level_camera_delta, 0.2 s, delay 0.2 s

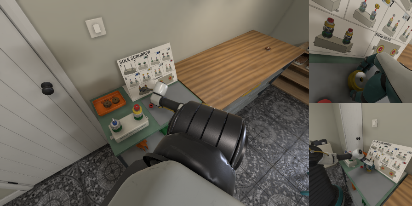R 20 729 618, 0 100 0, 2 0 100, 46, tips 15 16 124, 24 77 125, 7 78 125, -10 40 65, -22 39 58. Base. Head -57 52. Camera 750, 0 79 61, 100 0 0

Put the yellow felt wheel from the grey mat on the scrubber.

R461431474500500500484t501512499i500492499m499493499r500500496l501501496 B500500500 E501500
